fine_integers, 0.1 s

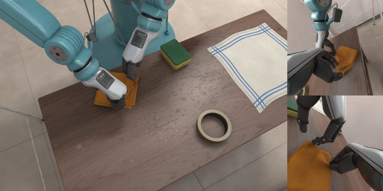R 476 140 528, 5 0 -100, 19 98 1, 0, tips 14 40 124, 20 50 125, 5 44 124. L 365 159 559, 0 -1 -100, -99 15 0, 26, tips 15 -27 124, 21 -67 125, 4 -67 125. Camera 711 302 1099, -44 -15 -89, -32 95 0
47587,13976,52777,2965,30744,112,0,1356,3973,12421,2050,4953,12537,463,4395,12351,36456,15897,55902,20421,-23847,88,2558,1547,-2655,12417,2073,-6718,12514,383,-6708,12528

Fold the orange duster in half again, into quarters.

47474,13989,52776,2964,30744,112,0,1670,5567,11813,1972,3714,11962,480,4173,12232,36435,15889,55865,20411,-23848,71,2631,1544,-2624,12442,2070,-6725,12512,387,-6693,12534
